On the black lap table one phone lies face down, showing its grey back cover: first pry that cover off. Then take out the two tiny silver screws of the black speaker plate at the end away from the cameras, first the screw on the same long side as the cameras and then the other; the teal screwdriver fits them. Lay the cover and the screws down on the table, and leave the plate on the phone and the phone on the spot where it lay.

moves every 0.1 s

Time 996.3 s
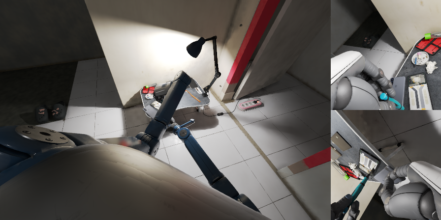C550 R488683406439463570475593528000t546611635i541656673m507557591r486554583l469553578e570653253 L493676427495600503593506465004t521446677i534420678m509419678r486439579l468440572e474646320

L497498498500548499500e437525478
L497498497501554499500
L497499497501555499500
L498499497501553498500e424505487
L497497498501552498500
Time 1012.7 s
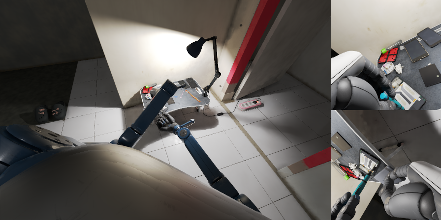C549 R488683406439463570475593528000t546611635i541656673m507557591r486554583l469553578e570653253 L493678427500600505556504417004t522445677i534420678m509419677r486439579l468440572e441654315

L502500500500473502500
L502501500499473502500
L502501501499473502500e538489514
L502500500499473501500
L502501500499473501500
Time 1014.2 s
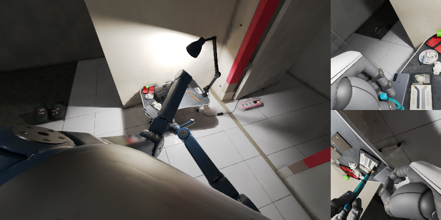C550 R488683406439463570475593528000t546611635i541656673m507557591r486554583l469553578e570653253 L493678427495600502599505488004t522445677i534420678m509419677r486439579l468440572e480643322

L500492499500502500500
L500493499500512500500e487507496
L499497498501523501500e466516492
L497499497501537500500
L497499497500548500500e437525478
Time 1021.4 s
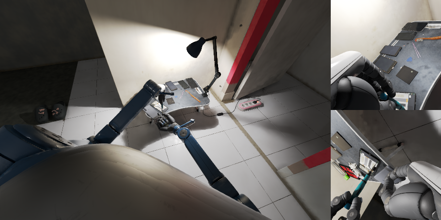C549 R488683406439463570475593528000t546611635i541656673m507557591r486554583l469553578e570653253 L492678427504600504494505400004t522445677i534420678m509419677r486439579l468440572e411648316

L502501499500473502500
L502500499500473502500
L502500499500473502500
L503500499499473502500
L503500500499473502500
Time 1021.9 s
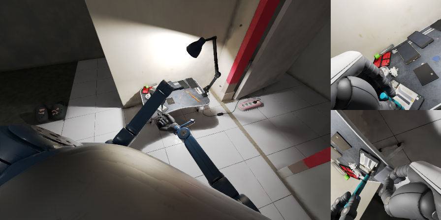C549 R488683406439463570475593528000t546611635i541656673m507557591r486554583l469553578e570653253 L492678427501600505543504410004t522445677i534420678m509419677r486439579l468440572e432653314

L503501500500473502500
L502500499500473502500e539497509
L502500499499473502500
L502501500499473502500
L502500500499473502500
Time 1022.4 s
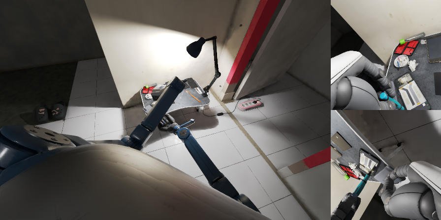C549 R488683406439462570475593528000t546611635i541656673m507557591r486554583l469553578e570653253 L493678427498600505581504442004t522445677i534420678m509419677r486439579l468440572e453652318

L502500500499473502500
L502501501499473501500
L501500501500473501500e540484512
L501500500500478501500e541486506
L501501499499485501500e537489501
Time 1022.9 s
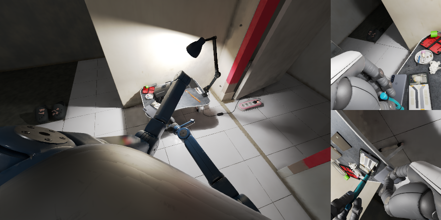C549 R492684408437463568475593528000t546611635i541656673m507557591r486554583l469553578e578654258 L497679430496600503599504486004t522445677i534420678m509419677r486439579l468440572e480647324

L501501499499492501500
L501501499500497502500
hold
hold
L500498499500500500500
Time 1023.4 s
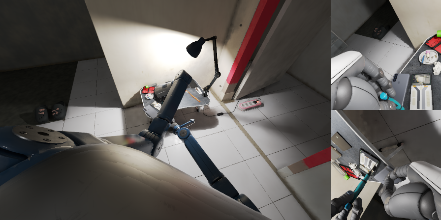C549 R488683406439463570475593528000t546611635i541656673m507557591r486554583l469553578e570653253 L493678427495600502599505488004t522445677i534420678m509419677r486439579l468440572e479644323

L499496499e505498499
L499493499e507498498
L500492499500502500500
L500494499501511500500e487507496
L499497499501523501500e466515492
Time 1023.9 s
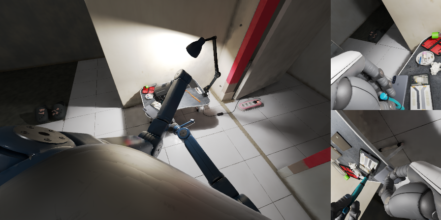C550 R488683406439463569475593528000t546611635i541656673m507557591r486554583l469553578e569653253 L493676427495600503597505476004t522445677i534420678m509419677r486439579l468440572e478645321

L498498498500537501500
L498499498500549500500e437525479
L497499497500554499500
L497498497501554498500e424514482
L497497497501553498500
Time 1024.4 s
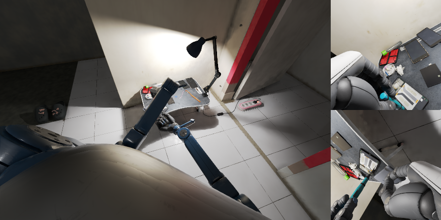C550 R488683406439463570475593528000t546611635i541656673m507557591r486554583l469553578e570653253 L492676427497600504541505409004t522445677i534420678m509419677r486439579l468440572e446655313

L497498498501552498500
L497498499501549497500
L498497499500546497500
L498497499500543497500
L498497501500542497500
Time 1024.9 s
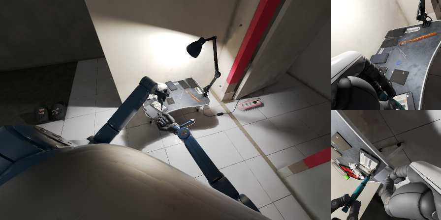C550 R488683406439463570475593528000t546611635i541656673m507557591r486554583l469553578e570653253 L492676427500600503456503410004t522445677i534420678m509419677r486439579l468440572e411648316

L498497501500542496500
L498497502500540496500
L497496503499538497500
L498497502499538498500
L500497503499539497500e500472534
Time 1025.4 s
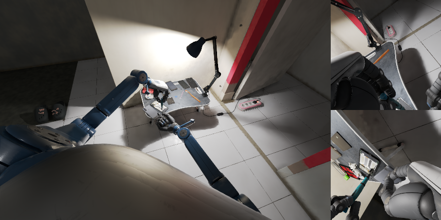C550 R487687406438463569475593528000t546611635i541656673m507557591r486554583l469553578e570657253 L490681427502600501407502464004t522445677i534420678m509419677r486439579l468440572e396636330

L500497502499540498500e508472537
L499496504499540498500
L500497503499542499500
L501497503499544500500
L503497502499546500500
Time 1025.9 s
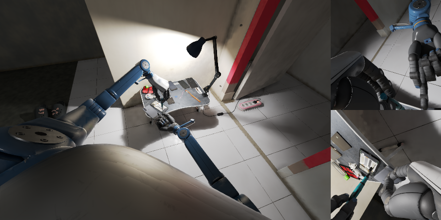C550 R487687406439462569475593528000t546611635i541656673m507557591r486554583l469553578e570657253 L490681428503600498409504541004t522445677i534420678m509419677r486439579l468440572e408624349

L503496502499548501500
L503497501499543501500
L502497501499534502500
L501499500499520502500
L501500500499508502500
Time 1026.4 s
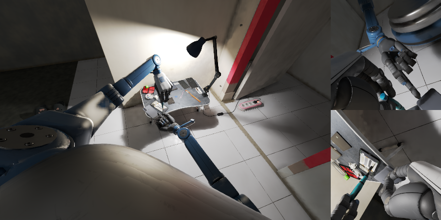C550 R487687406438462569475593528000t546611635i541656673m507557591r486554583l469553578e570657253 L491681429502600495448505585004t522445677i534420678m509419677r486439579l468440572e430612363

L500501499
hold
hold
hold
hold
L501499500
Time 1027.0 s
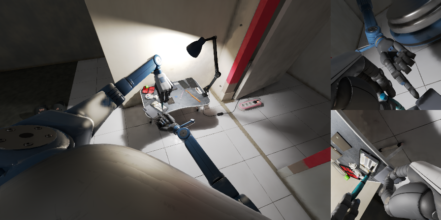C550 R487687406438463569475593528000t546611635i541656673m507557591r486554583l469553578e570657253 L491681429500600495448505586004t522445677i534420678m509419677r486439579l468440572e431612364

L501500500
L500500499
L500500499
L500500499
L500500499
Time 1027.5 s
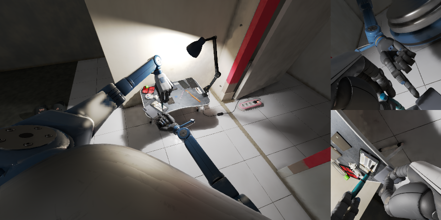C550 R487687406438463569475593528000t546611635i541656673m507557591r486554583l469553578e570657253 L491682429500600495448505586004t522445677i534420678m509419677r486439579l468440572e432612364

hold
L500501499
hold
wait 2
L499500498500494500500
L499500498500488500500
